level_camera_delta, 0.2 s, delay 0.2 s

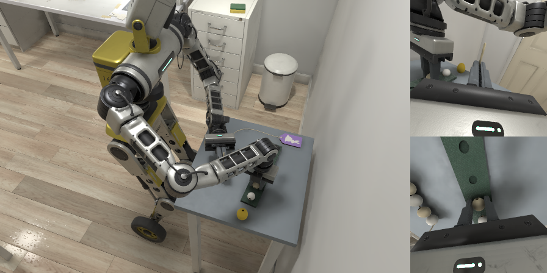R 190 993 594, 0 100 0, 89 0 -45, 26. L 64 905 631, 8 -10 -99, -100 -4 -8, 3. Base. Camera 1021, 0 77 64, 100 0 0

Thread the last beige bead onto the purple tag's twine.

R493456504523503483491 L500500500500500500497 B500500500
